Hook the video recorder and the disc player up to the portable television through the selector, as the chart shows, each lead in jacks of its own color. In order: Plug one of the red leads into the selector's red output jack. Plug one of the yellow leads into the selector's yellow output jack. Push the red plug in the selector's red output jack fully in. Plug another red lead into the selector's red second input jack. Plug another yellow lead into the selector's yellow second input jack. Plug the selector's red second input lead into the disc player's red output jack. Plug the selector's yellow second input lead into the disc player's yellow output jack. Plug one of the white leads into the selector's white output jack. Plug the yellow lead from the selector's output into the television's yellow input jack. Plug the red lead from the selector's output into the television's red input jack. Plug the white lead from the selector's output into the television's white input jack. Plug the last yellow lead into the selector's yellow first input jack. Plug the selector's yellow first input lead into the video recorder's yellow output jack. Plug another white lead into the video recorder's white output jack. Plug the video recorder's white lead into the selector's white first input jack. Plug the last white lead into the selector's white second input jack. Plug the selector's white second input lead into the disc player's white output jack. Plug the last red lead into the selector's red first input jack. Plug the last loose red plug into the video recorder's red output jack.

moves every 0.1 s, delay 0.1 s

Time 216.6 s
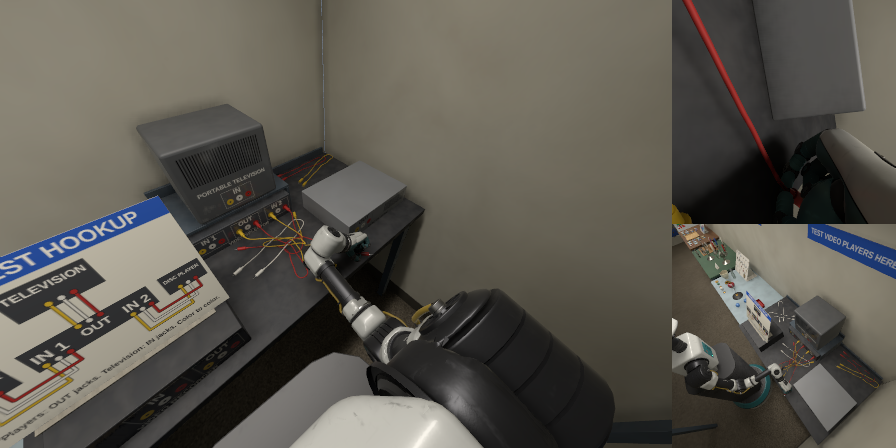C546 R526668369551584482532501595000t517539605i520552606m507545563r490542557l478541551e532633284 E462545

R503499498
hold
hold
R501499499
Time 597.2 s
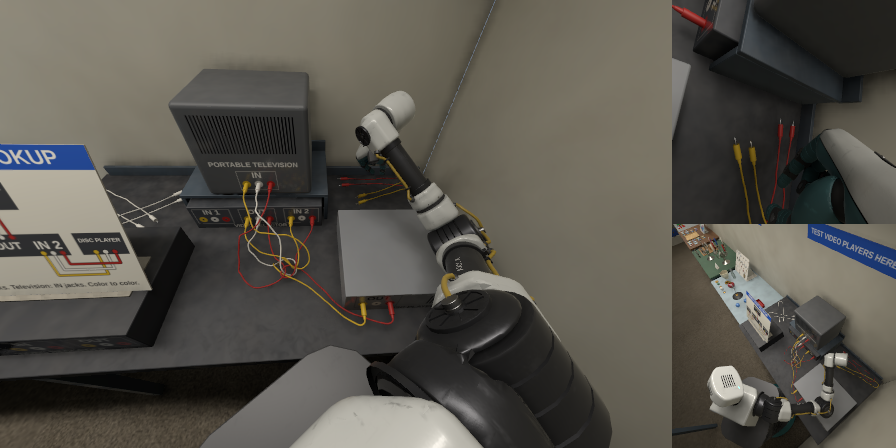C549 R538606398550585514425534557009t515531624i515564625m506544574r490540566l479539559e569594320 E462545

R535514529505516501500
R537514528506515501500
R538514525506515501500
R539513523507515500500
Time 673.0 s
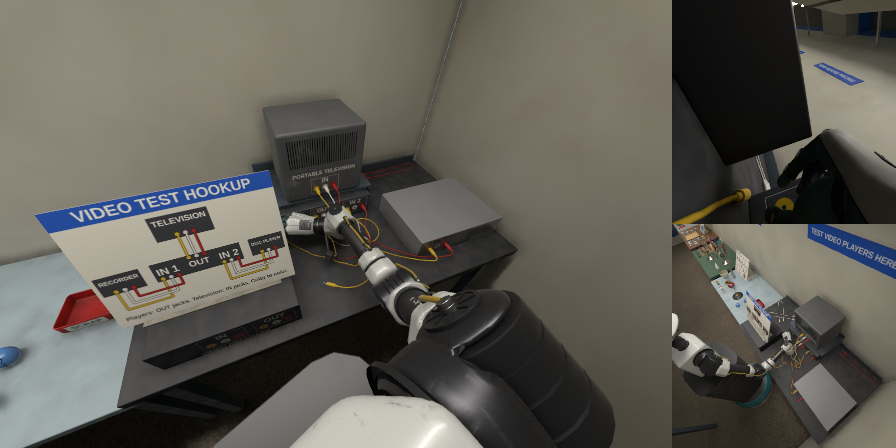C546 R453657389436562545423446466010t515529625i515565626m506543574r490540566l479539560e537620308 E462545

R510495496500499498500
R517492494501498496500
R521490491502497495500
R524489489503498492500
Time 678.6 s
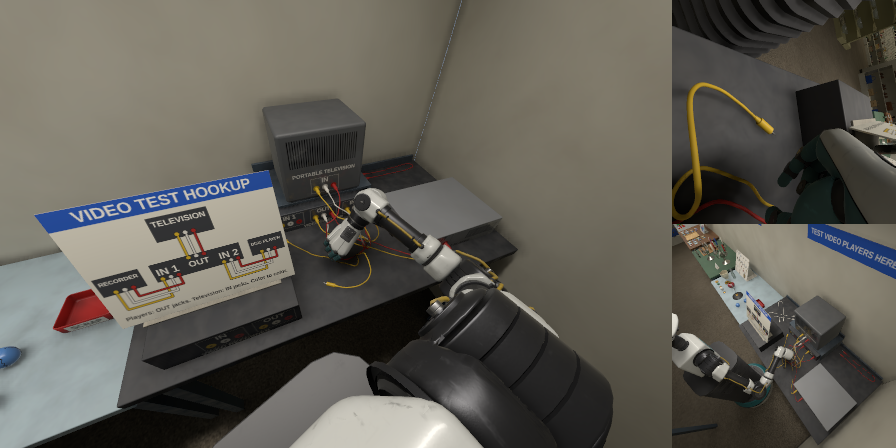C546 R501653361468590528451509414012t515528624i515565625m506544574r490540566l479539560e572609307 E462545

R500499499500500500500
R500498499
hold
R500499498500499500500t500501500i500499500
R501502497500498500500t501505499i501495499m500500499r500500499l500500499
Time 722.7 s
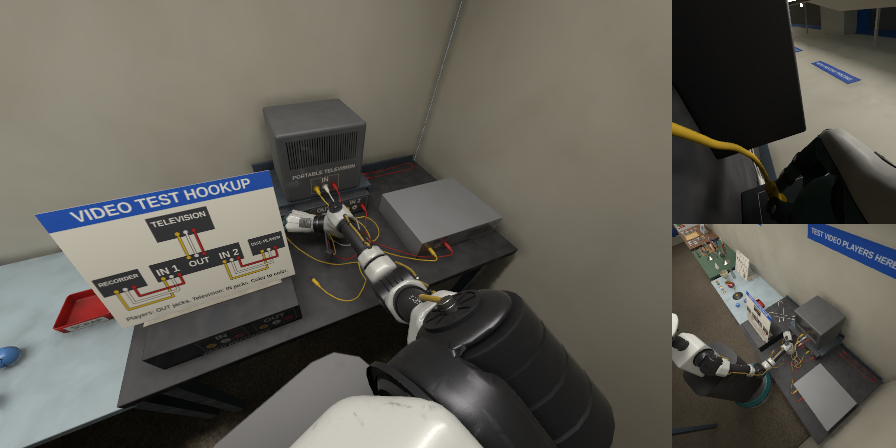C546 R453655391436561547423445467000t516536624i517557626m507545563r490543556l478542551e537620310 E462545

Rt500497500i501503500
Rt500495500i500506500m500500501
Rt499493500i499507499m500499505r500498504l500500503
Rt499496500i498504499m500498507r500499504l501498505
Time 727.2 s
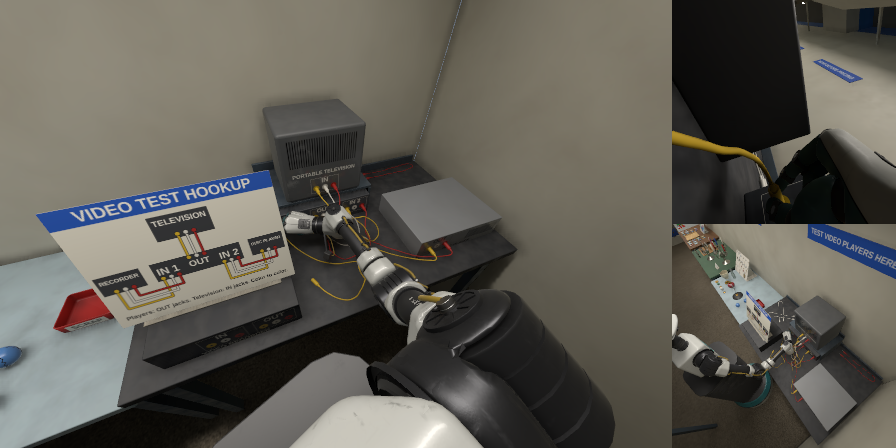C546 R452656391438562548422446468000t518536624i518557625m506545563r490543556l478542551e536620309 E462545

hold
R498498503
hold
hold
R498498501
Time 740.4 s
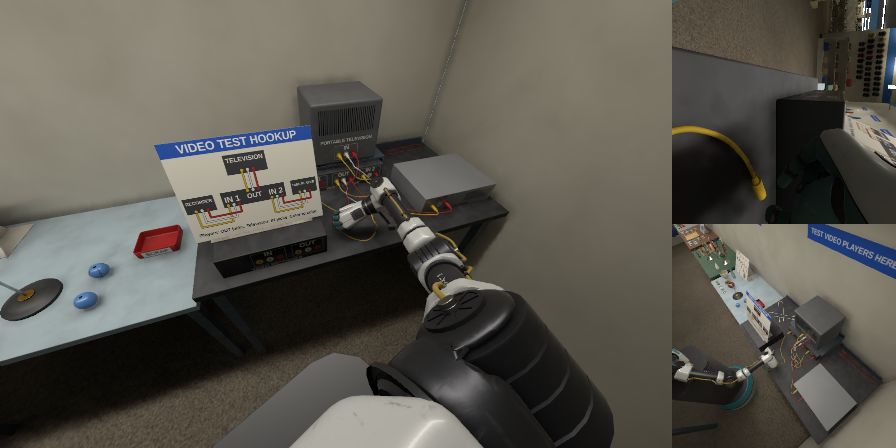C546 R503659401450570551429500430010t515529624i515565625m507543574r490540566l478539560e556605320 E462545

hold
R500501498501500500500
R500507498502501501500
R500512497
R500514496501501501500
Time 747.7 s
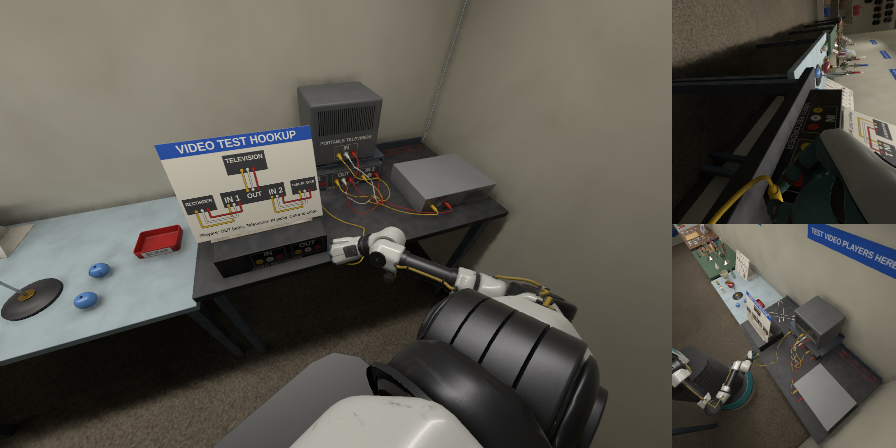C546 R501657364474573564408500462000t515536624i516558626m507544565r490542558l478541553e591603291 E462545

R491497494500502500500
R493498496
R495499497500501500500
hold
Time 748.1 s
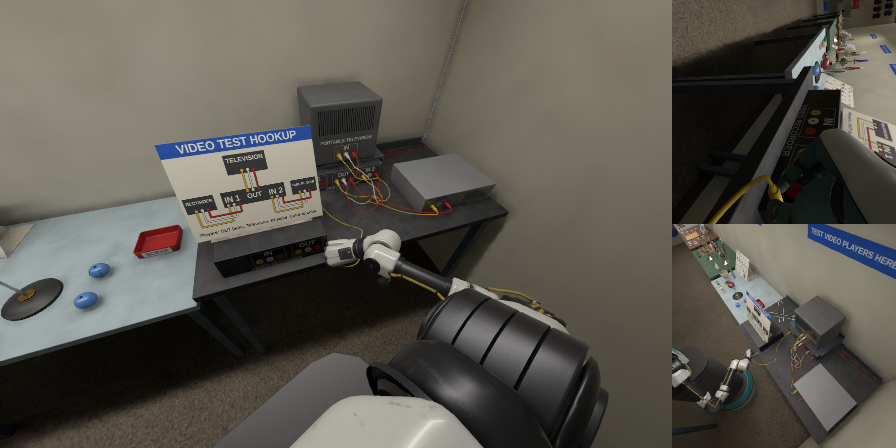C546 R498657362475573564407500464000t515536624i516558626m507544565r490542558l478541553e588608287 E462545

hold
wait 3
R499499500
R498500500
hold
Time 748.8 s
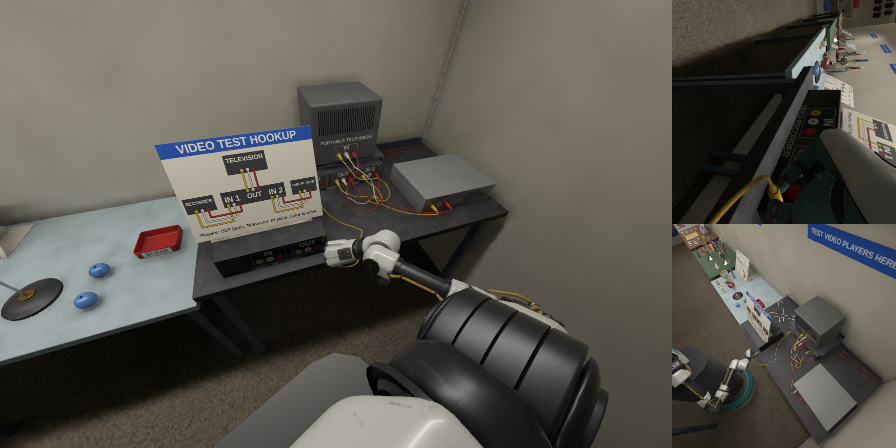C546 R497657362475573564407500464000t515536624i516558626m507544565r490542558l478541553e587609286 E462545

R499499500
hold
hold
R496498499
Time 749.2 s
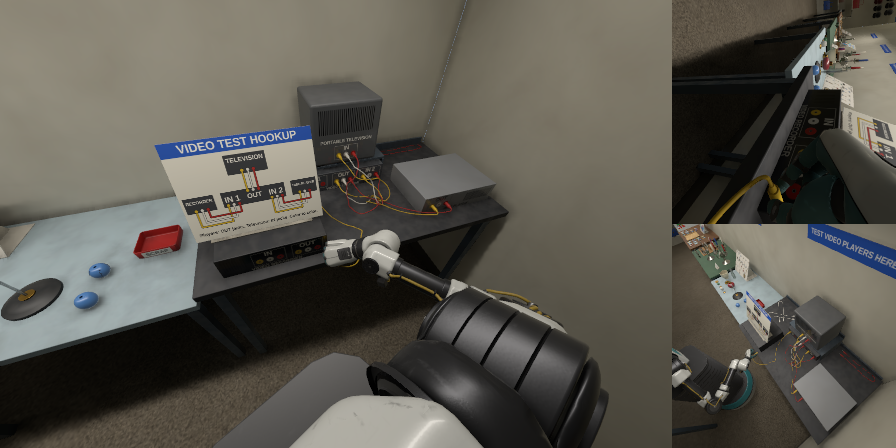C546 R497657362475573564407500464000t515536624i516558626m507544565r490542558l478541553e587610286 E462545

R492498498
R488497497
R485496496
R484496495500501500500
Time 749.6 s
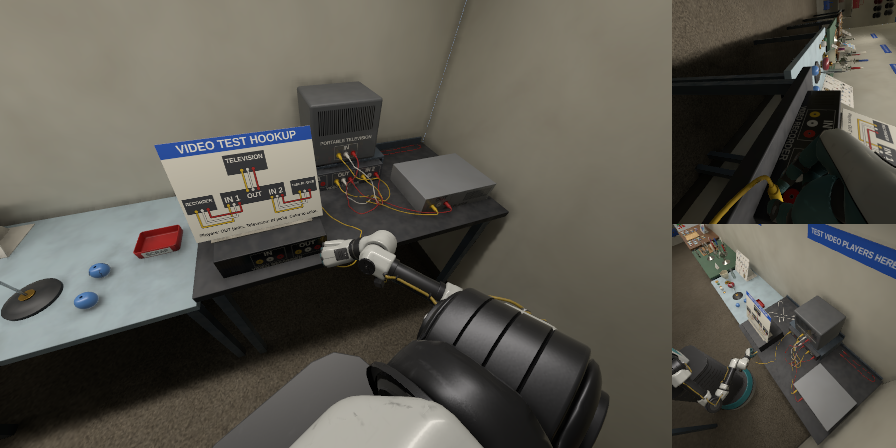C546 R494657362475573564407500464000t515536624i516558626m507544565r490542558l478541553e584613285 E462545

R484496494
R484496494
R483496494
R482497495
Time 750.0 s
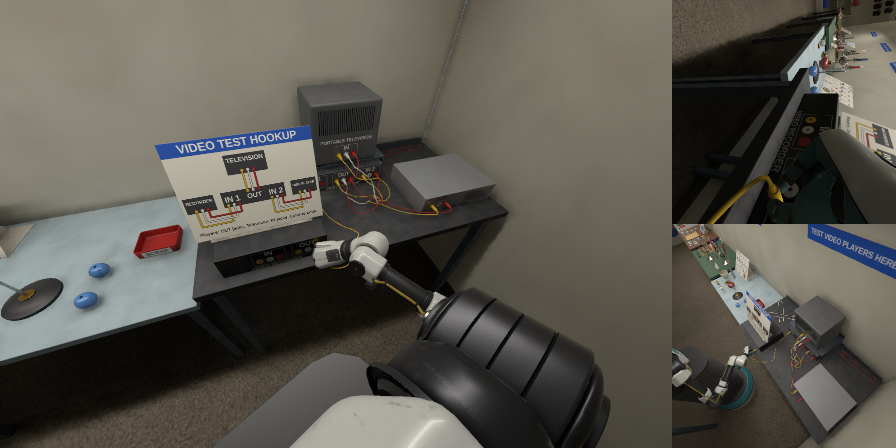C546 R488655360476573565406500465000t515536624i516558626m507544565r490542558l478541553e577620281 E462545

R483498495500501500500
R483498496
R484497496
R484498496
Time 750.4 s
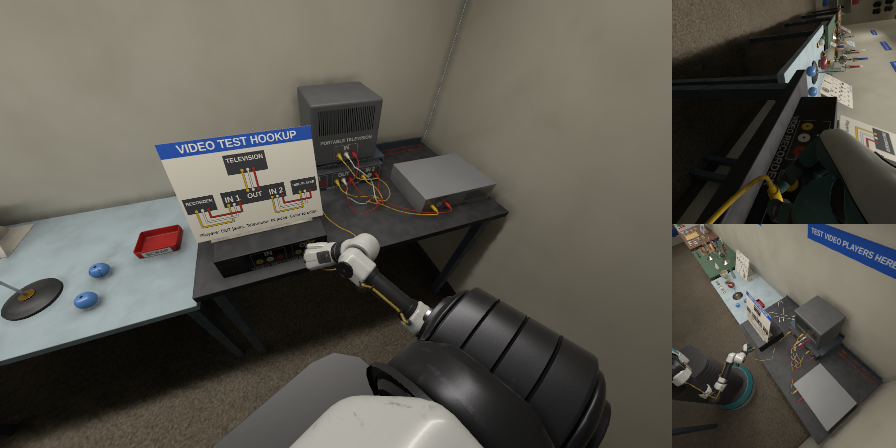C546 R482655358476572565406500466000t515536624i516558626m507544565r490542558l478541553e567627277 E462545

R484499496500501499500
R485499496
R487498496500501500500
R490498497
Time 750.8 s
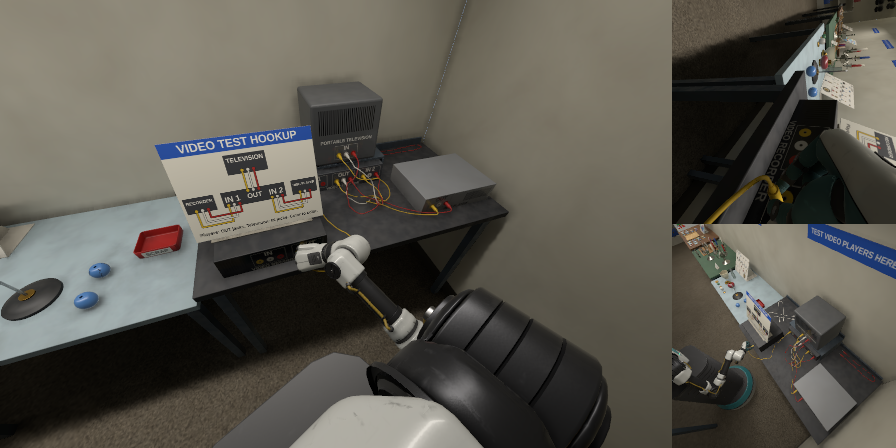C546 R476655357477573565406501466000t515536624i516558626m507544565r490542558l478541553e557631274 E462545

R492499497
hold
hold
hold
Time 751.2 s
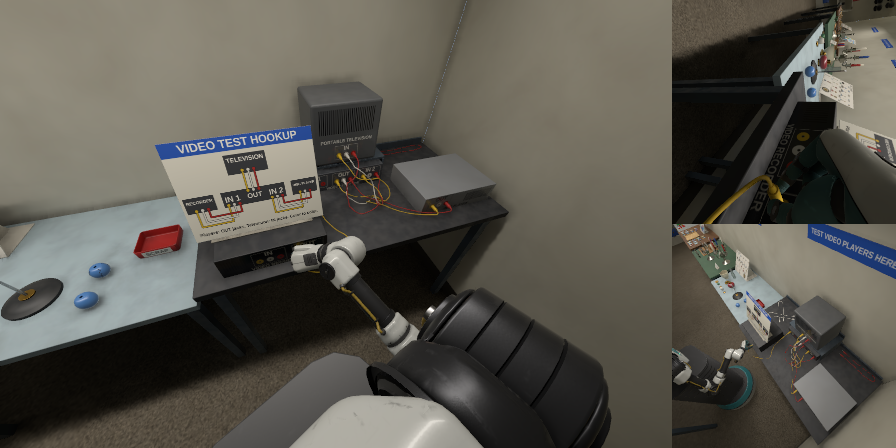C546 R474655356477573565406500467000t515536624i516558626m507544565r490542558l478541553e552633272 E462545

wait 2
R498499499500501500500
R498499500500502500500
R497499500501503500500
R498499501501503500500
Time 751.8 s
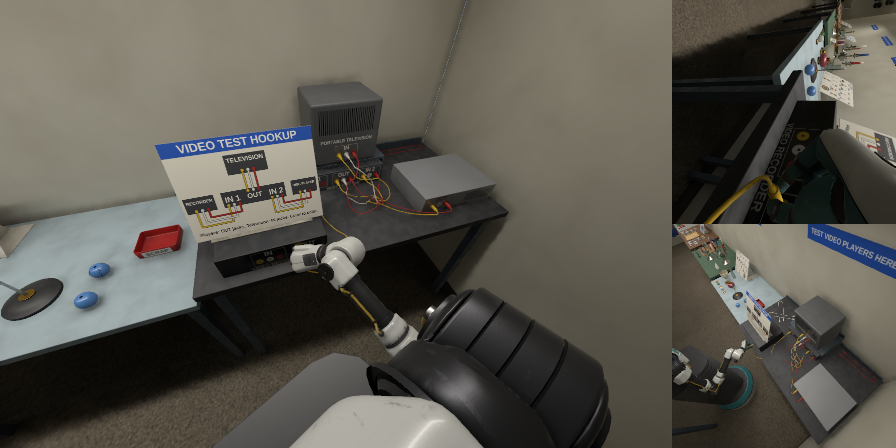C546 R474655356478573565405500468000t515536624i516558626m507544565r490542558l478541553e551633271 E462545

R497499500501503500500
R498499500500503500500
R498499500500503500500
hold
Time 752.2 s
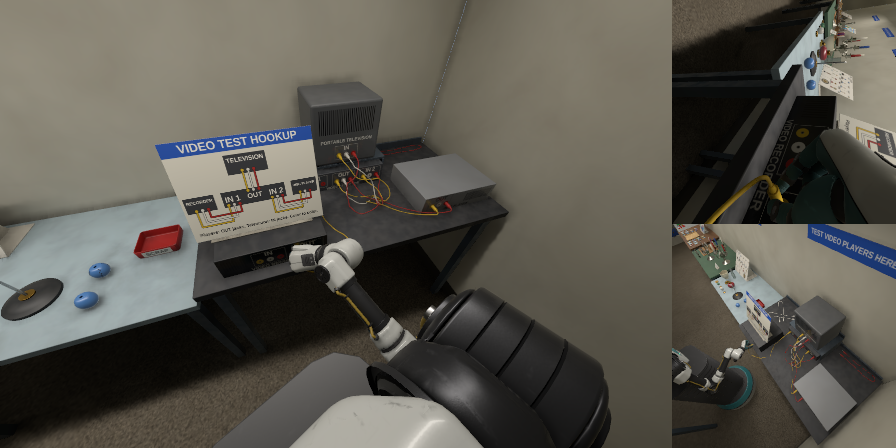C546 R473655356481572567404500472000t515536624i516558626m507544565r490542558l478541553e548634269 E462545

hold
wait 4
R498499500
R498499501
R498499502
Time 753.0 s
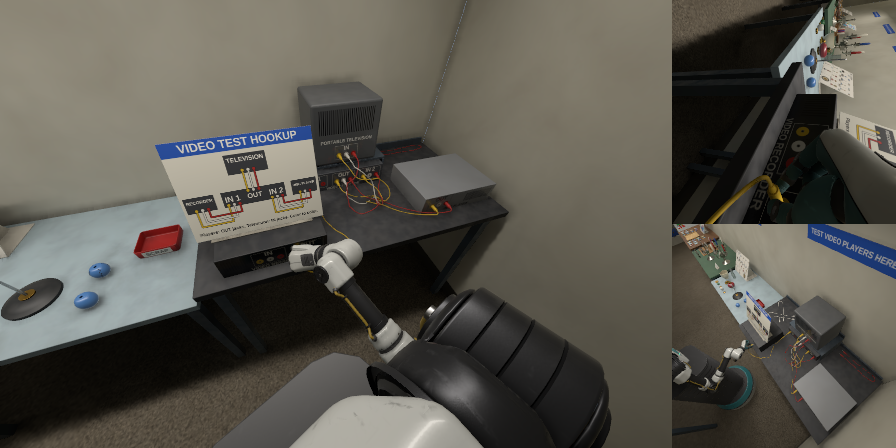C546 R473655357482572567404500473000t515536624i516558626m507544565r490542558l478541553e547634269 E462545

R498499502
R498499502
R498498502
R498498503
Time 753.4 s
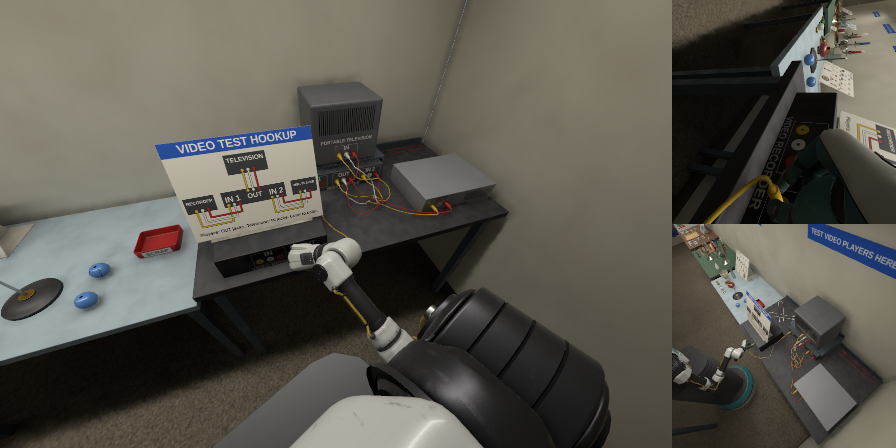C546 R472655358482572567404500473000t515536624i516558626m507544565r490542558l478541553e546634270 E462545

R498498503
R498499503
R498499503
R498499503t501509498i501493498r500500501
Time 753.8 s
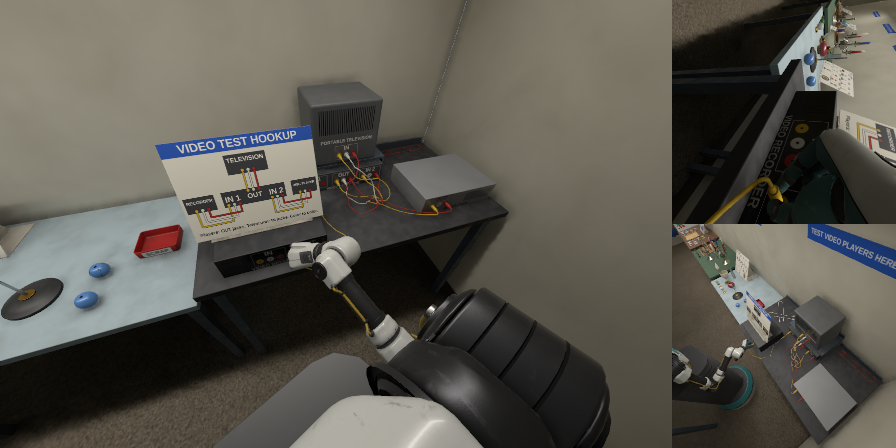C546 R472655359482572567404500473000t515536624i516558626m507544565r490542558l478541553e546634271 E462545

R500499499t501511497i501491497m500500499r499500500
R500499498r499500499l500500499
Rm500501498r500501498
hold
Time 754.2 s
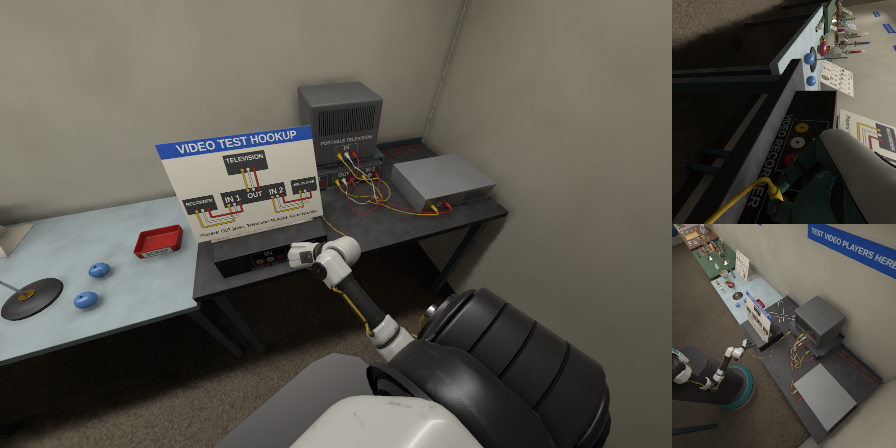C546 R472655359482572567404500473000t515536624i516558626m507544565r490542557l478541552e546634271 E462545

Rl500501499
hold
Rt502507498i501493498l501500500
R499498500m500499501r500499501
R499499501l501499501
R499499501
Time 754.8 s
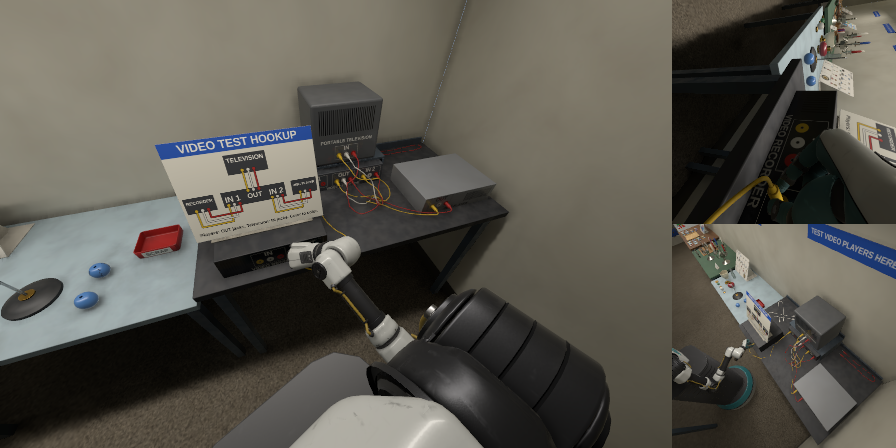C546 R472655359482572567404500473000t515536624i516558626m507545564r490543557l478542551e546634271 E462545

R499499501
R499499502
Rt500509497i501491497
Rt501510497i502490497
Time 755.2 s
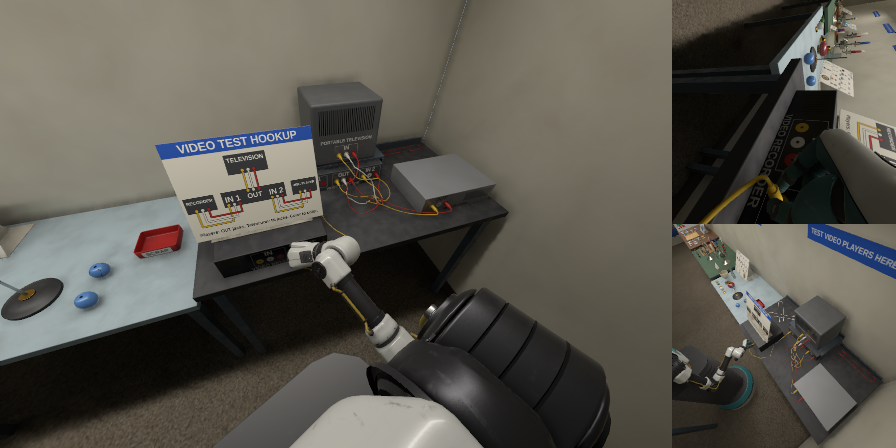C546 R472655360482572567404500473000t516536625i516558626m507544564r490542557l479541552e546634271 E462545

R498499501t501512496i502489496m500500499r499501499l500501499
Rt501513496i502487496
Rt501514495i502486495m500501499
Rt501515494i502485495r500500499
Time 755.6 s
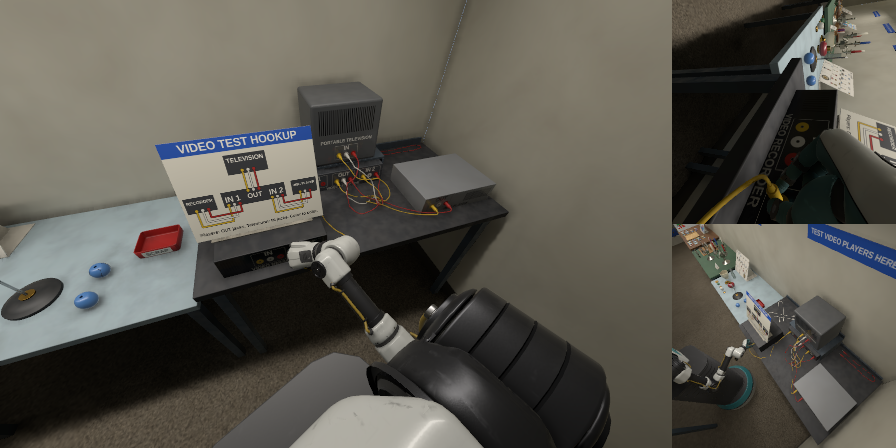C546 R471656360482572567404500473000t516537624i516558626m507544564r490543557l478542551e545634272 E462545

hold
hold
R499499501t501516494i503484494
R499499502t501517494i503483493
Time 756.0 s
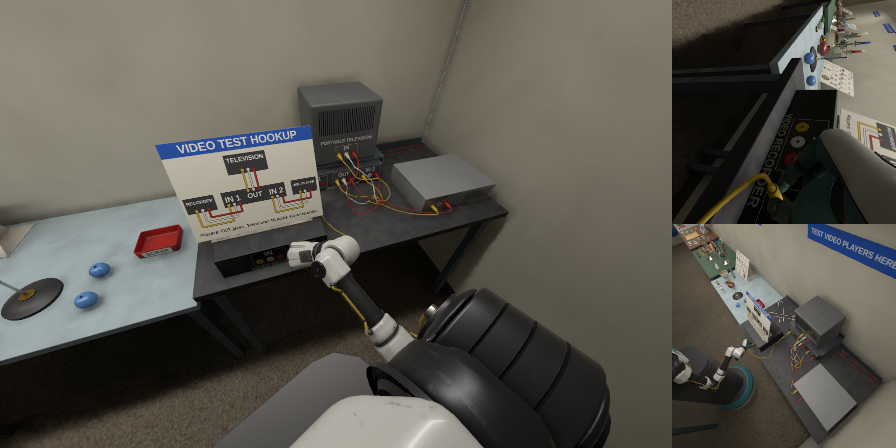C546 R471656360482572567404500473000t516537624i516558626m507545563r490543556l478542551e545634272 E462545

R499499504i503482493
R498499504m500500499
R498500505
hold
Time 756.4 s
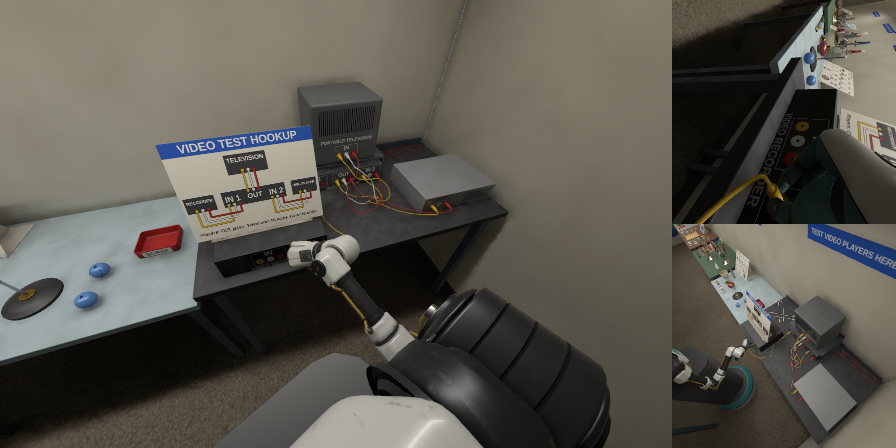C546 R471656361482572567404500473000t516537624i516557626m507545563r490543556l478542551e545634273 E462545

hold
hold
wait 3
R499500505
hold
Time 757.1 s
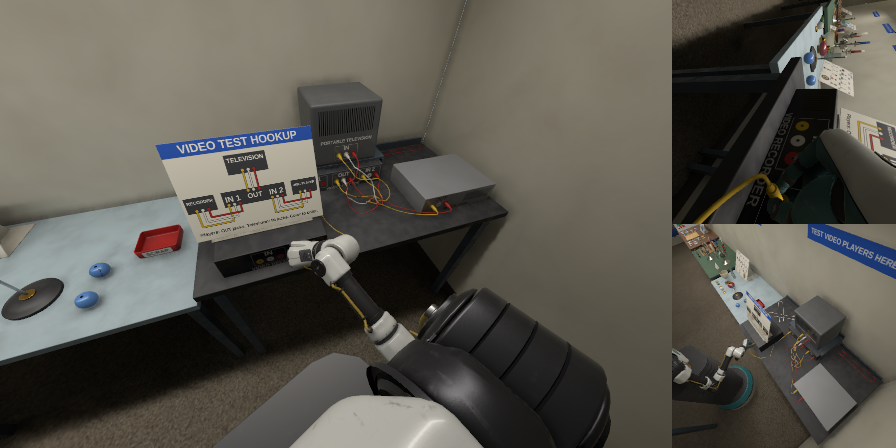C546 R471656361481572567404500473000t516537624i516557626m507545562r490543556l478542551e545634273 E462545

R499499506
R499499506
R499499507
hold
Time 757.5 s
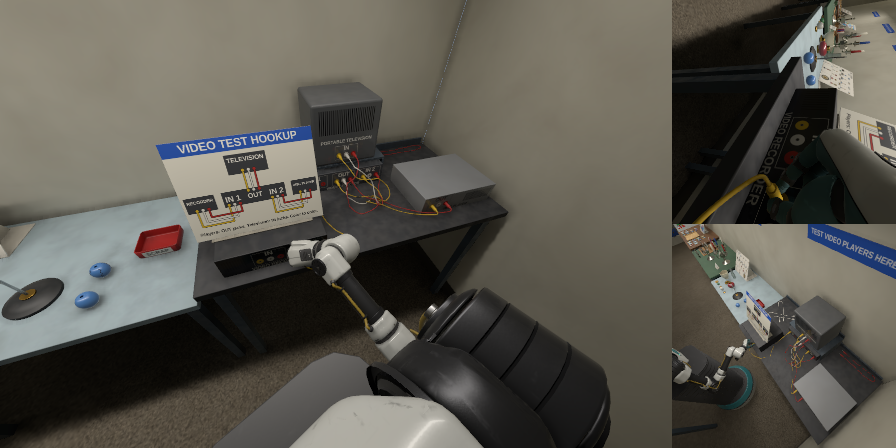C546 R471655361481572566404500473000t516537624i516557626m507545562r490543556l478542551e546634274 E462545

hold
R499500505
hold
hold
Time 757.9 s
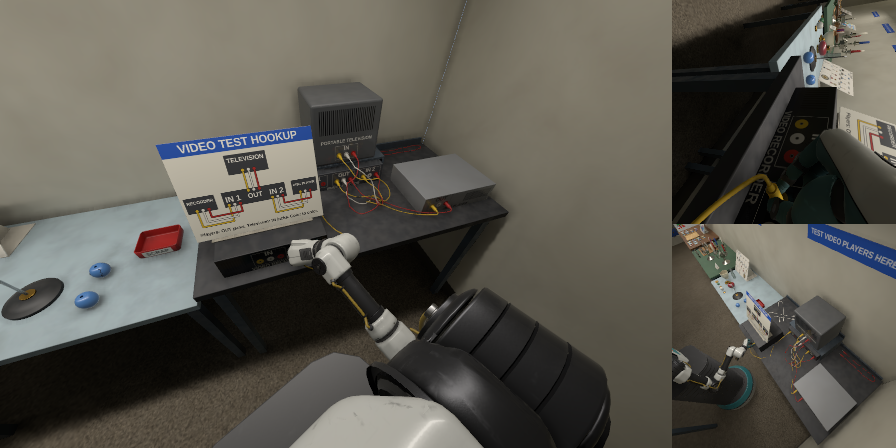C546 R471655362481572566404500473000t516537624i516558626m507545562r490543556l478542551e546634274 E462545

hold
R500499503
R500499502
R500499501
R500499499
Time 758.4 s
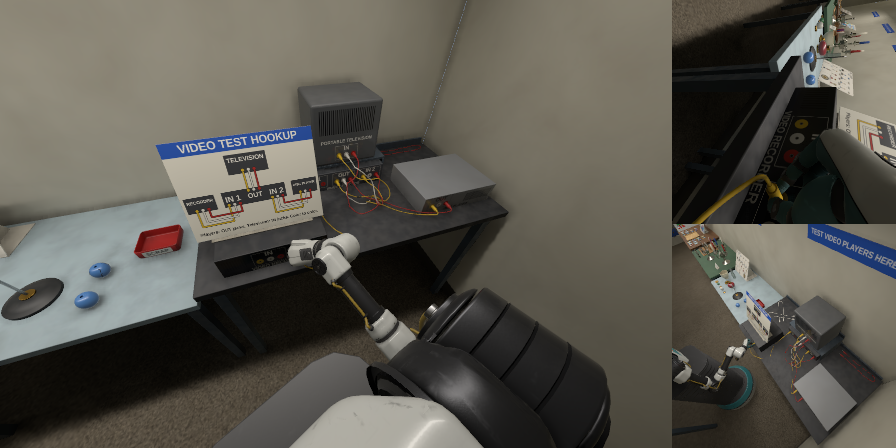C546 R471655362481572567404500473000t516538624i516558626m507545562r490543556l478542551e546634274 E462545

R500499498
R500499497
hold
hold
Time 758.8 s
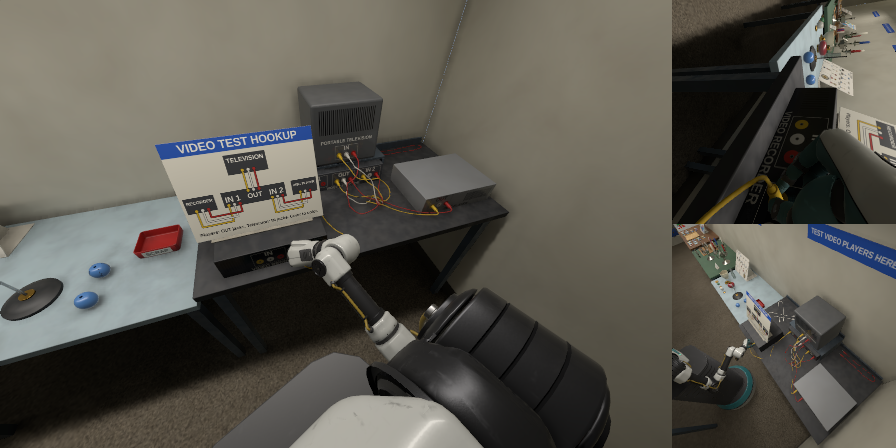C546 R471655361481572567404500473000t515537624i516558626m507545562r490543556l478542551e546634272 E462545

Rt501513495i502486495
Rt500504499i501495499
Rt500499500i500501500
Rt500497500i500503500
Rt500495500i499504499
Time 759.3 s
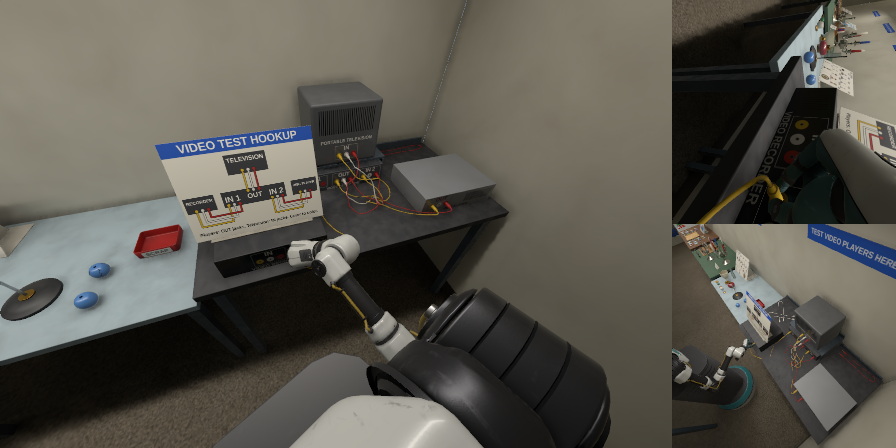C546 R472655361482572567404500473001t515536624i516559626m507545562r490543556l478542551e546634272 E462545

R500499499t500492500i499506499m500499505r500498504l501498502
Rt500495500i499504499m500499504r500499503l500499502
Ri500502500m499499507r500498507l501498505
Rm499500504l500499504
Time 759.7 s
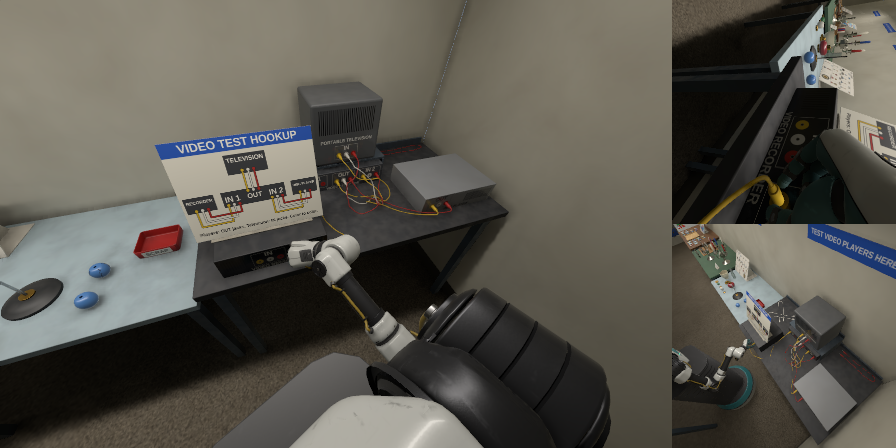C546 R472655361482572567404500473011t514529624i515565625m507544566r490541559l478541553e546634272 E462545

Rm499501504r500500504
Ri500499500m500500502r500500502l500500502
Rm500500502r500500502
Rm500500502l500500502
Rm500500502r500500501
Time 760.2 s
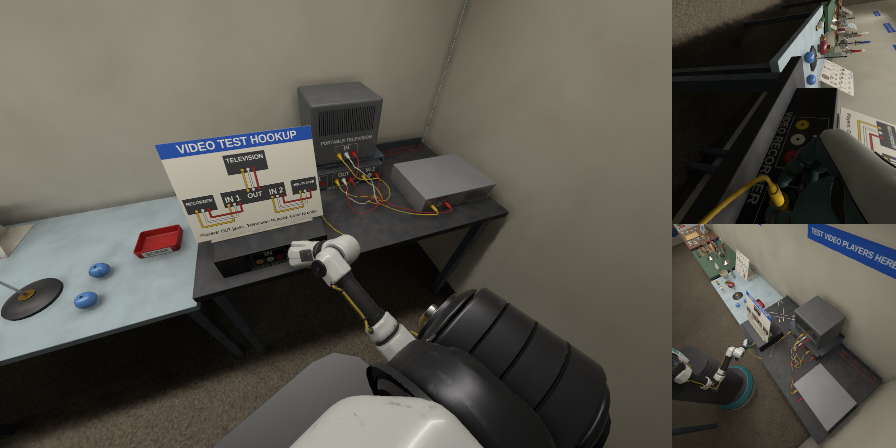C546 R472655361482572567404500473011t514529624i515565626m506544572r490540565l478539558e546634272 E462545

R501494498m500500502
R503485495499500500500l501500501
R505474494499498499500m500500501
R506464497498495497500
R507457504499491495500
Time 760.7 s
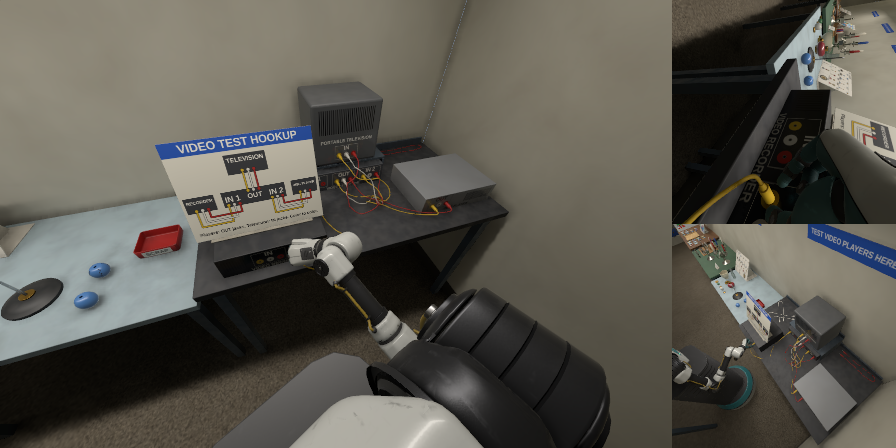C546 R473651359481573566404500473011t514529624i515565626m506544574r490540566l479539559e548634273 E462545

R508454510500488493500
R510455516501489493500
R510455520502491493500
R511455522503493493500
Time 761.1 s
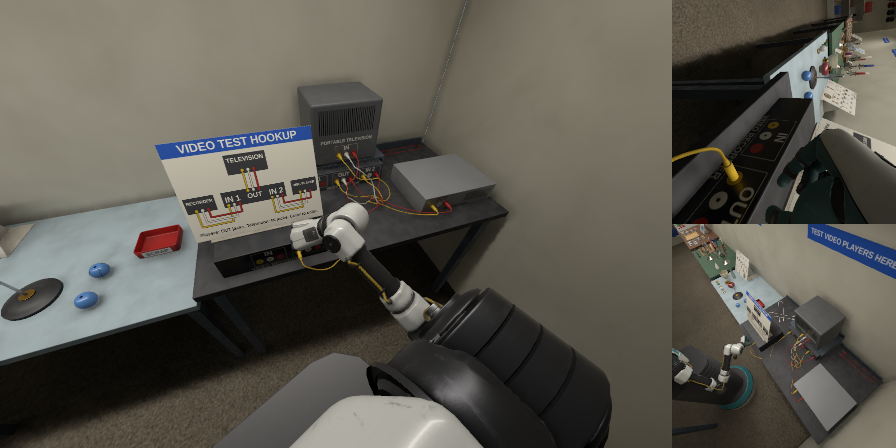C546 R476634362479574563409508460011t514529624i515565626m506544574r490540566l479539560e556626291 E462545

R513455522504495493500
R515454522504497493500
R516455522503498494500
R517455523502499496500
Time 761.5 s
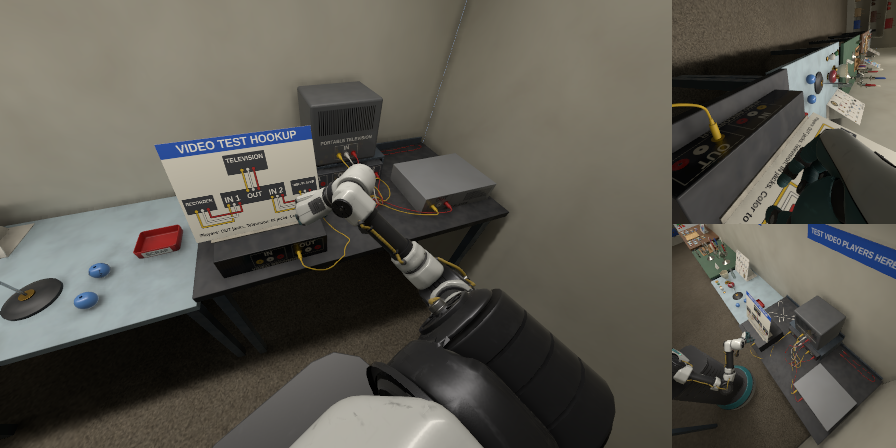C546 R482616371481573565413519454011t514529624i515565626m506544574r490540566l479539560e563613308 E462545

R517456523502501497500
R518457522502502497500
R518457521502502498500
R520457520501503500500
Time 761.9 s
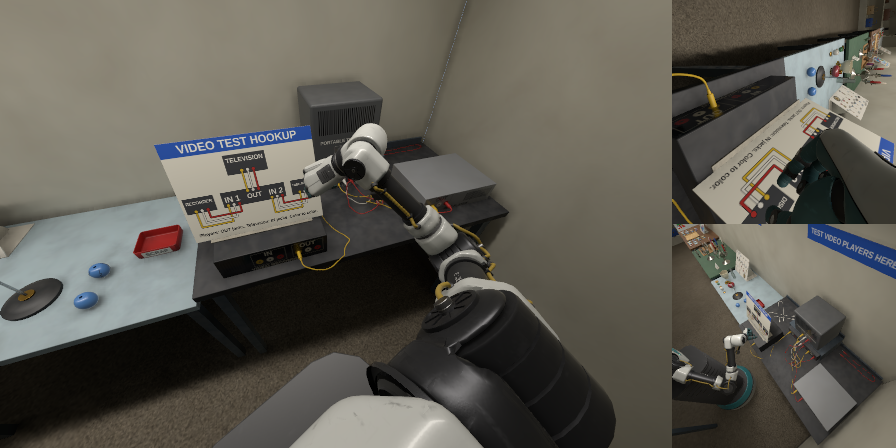C546 R489599381485572568414525455011t514529624i515565626m506544574r490540566l479539560e567599320 E462545

R522457520500504501500
R523457519500505502500
R522457518499505504500
R522457517499505505500
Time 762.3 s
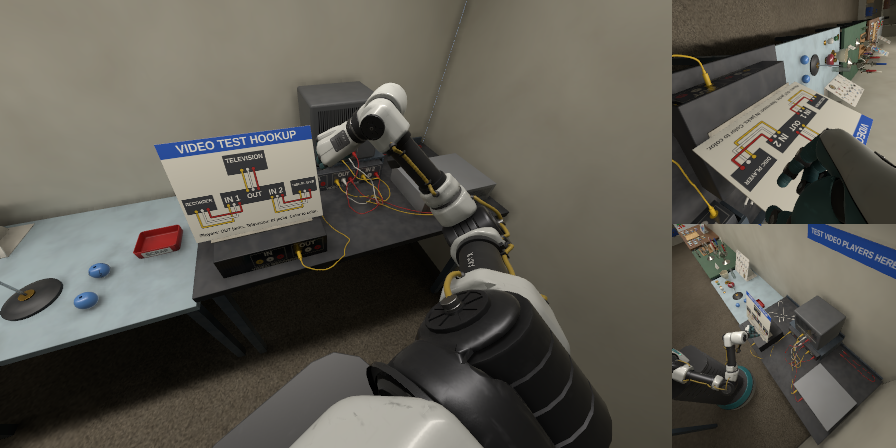C546 R498583389488572568412524459011t514529624i515565626m506544574r490540566l479539560e572585325 E462545

R523457517499505506500
R522459514499505506500
R520464510499504507500
R516470506499503506500
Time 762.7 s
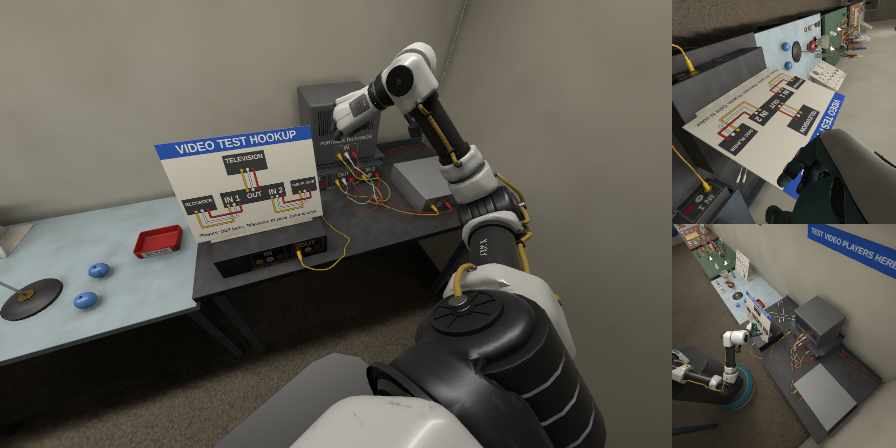C546 R507566396487572568408516465011t514529624i515565626m506544574r490540566l479539560e575575327 E462545

R513476504499502504500
R507484501500501502500
R502492500500501501500
hold
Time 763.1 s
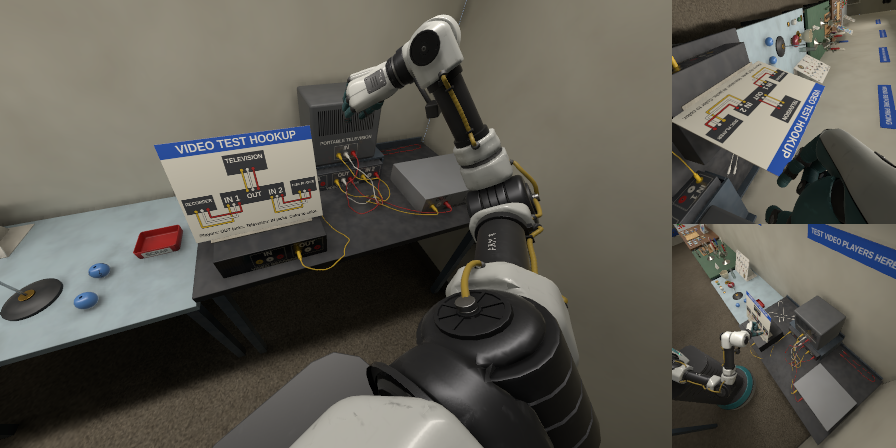C546 R513557398484572567406510468011t514529624i515565626m506544574r490540566l479539560e577569328 E462545

hold
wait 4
R499497498
hold
hold
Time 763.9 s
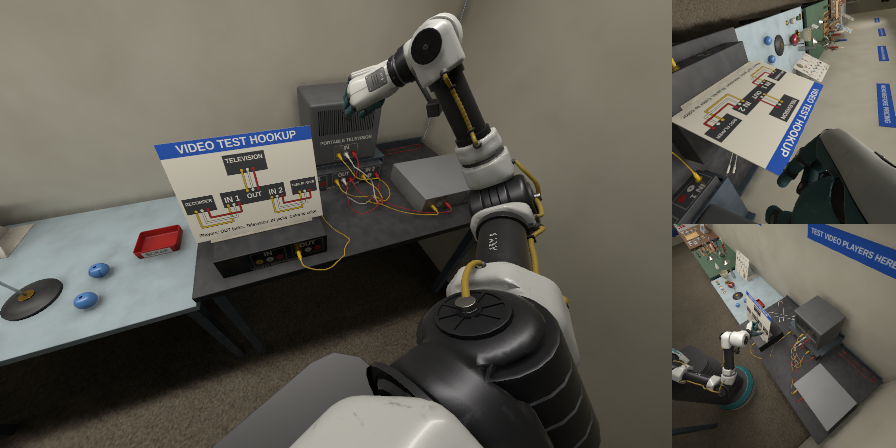C546 R513557398485572567406509468011t514529624i515565626m506544574r490540566l479539560e577569328 E462545

hold
B501498503
B503491511
R500499500 B506480523
B509469535
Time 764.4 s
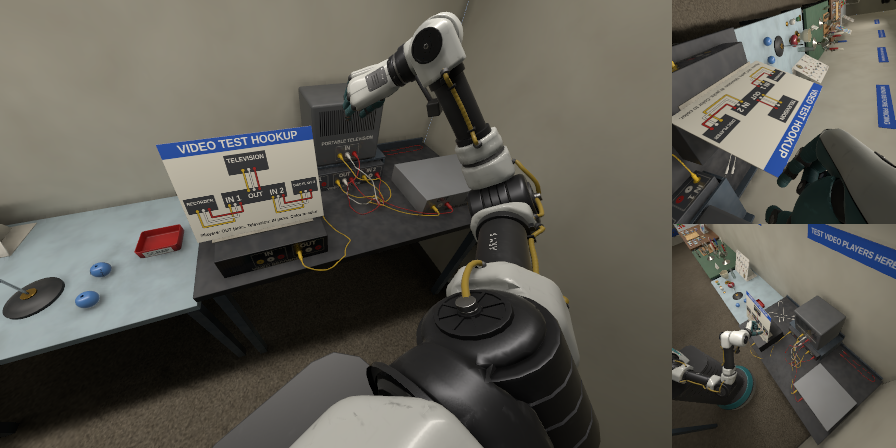C546 R513556398485572568406510468011t514529624i515565626m506544574r490540566l479539560e578569329 E462545

B513460547
B516453555
B518448562
B519445566
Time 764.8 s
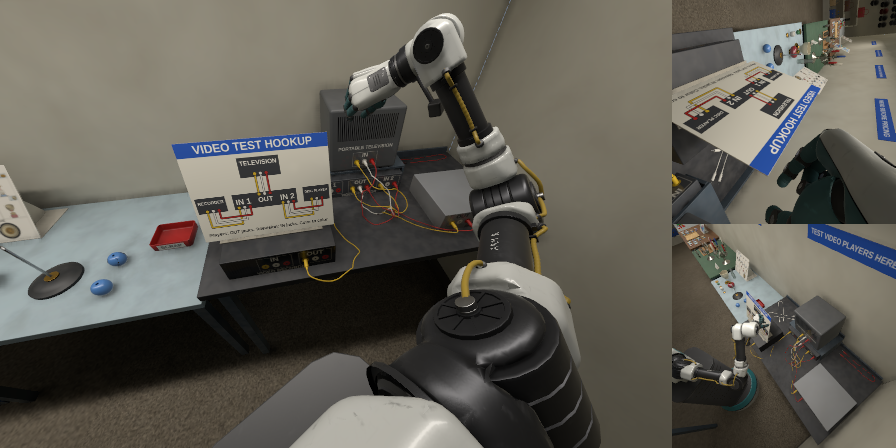C546 R514556399484572567406509468011t514529624i515565626m506544574r490540566l479539560e578569328 E462545

B520444568
B520445566
B519448562
B516454556
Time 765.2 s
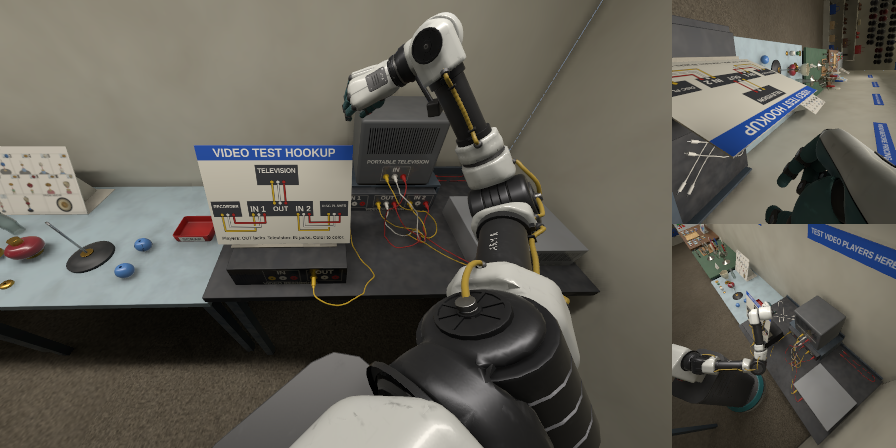C546 R513557398484572567406509468011t514529624i515565626m506544574r490540566l479539560e577569327 E462545

B513461547
B510469537
B507479525
B503490513
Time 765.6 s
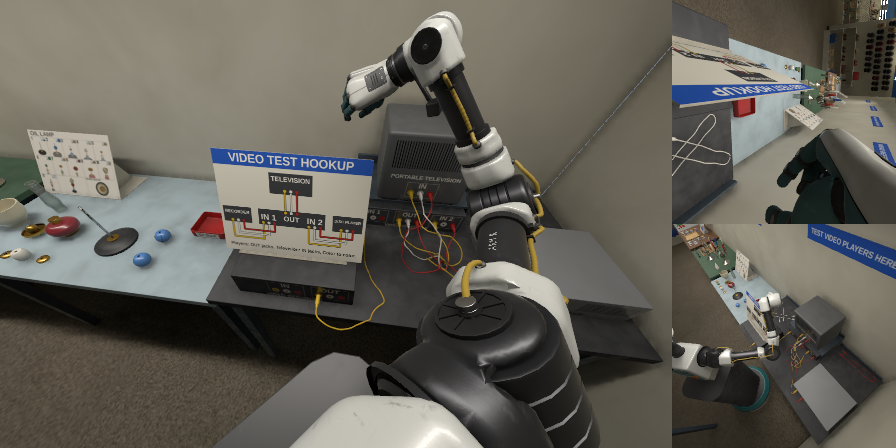C546 R512557397484572567406509468011t514529624i515565626m506544574r490540566l479539560e576569326 E462545

B501497503
B500499500
B500498501
B501498503
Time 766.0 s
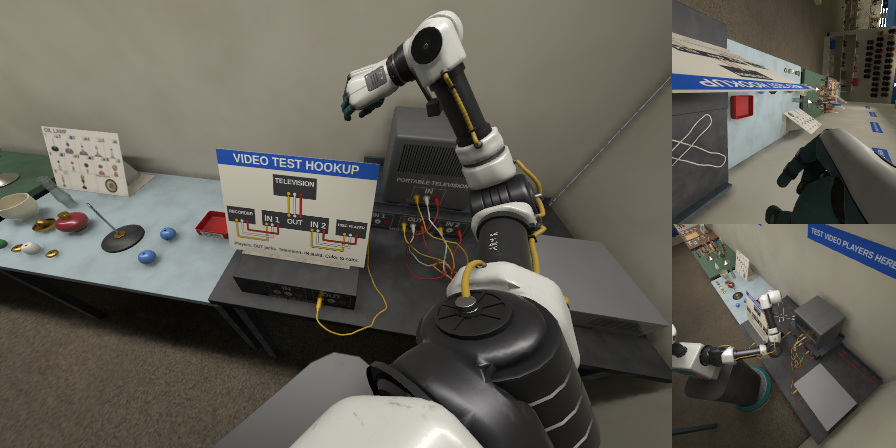C546 R513556397485572568406510468011t514529624i515565626m506544574r490540566l479539560e578569327 E462545

B501496505
B502495506
B502494507
B502494507
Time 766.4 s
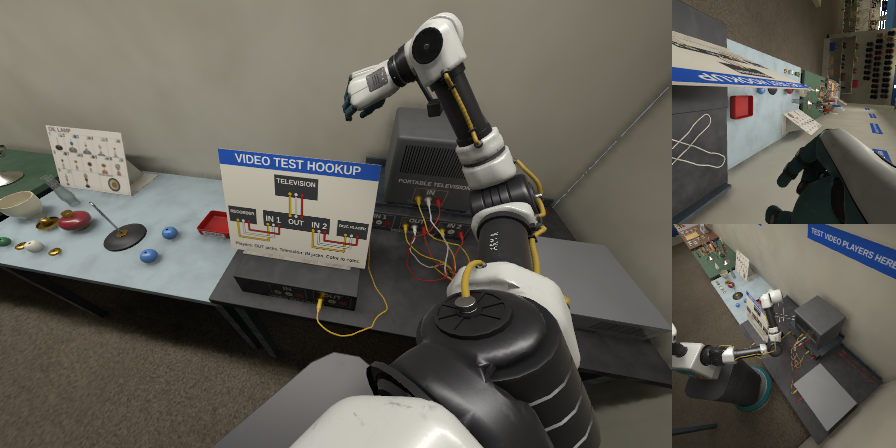C546 R513557398485572567406509468011t514529624i515565626m506544574r490540566l479539560e578569327 E462545

B502493508
B502492509
R499498499 B502491510
B502491511
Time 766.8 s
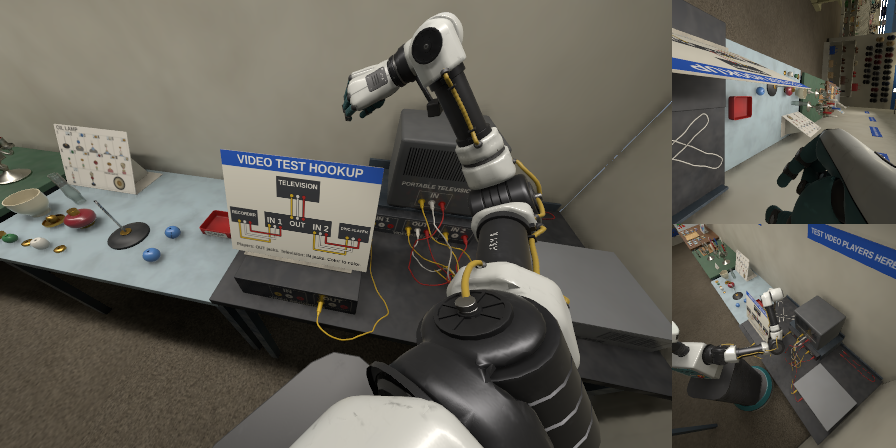C546 R513557398485572567406510468011t514529624i515565626m506544574r490540566l479539560e578569328 E462545

B503490512
B503490512
B503489512
B503490512
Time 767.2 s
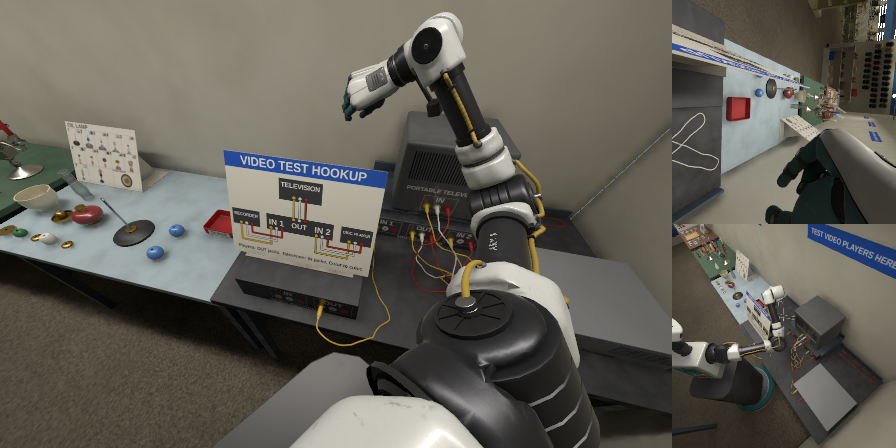C546 R513557398484572567406509468011t514529624i515565626m506544574r490540566l479539560e577569328 E462545

B504489513
B504489513
B503489513
B503489513
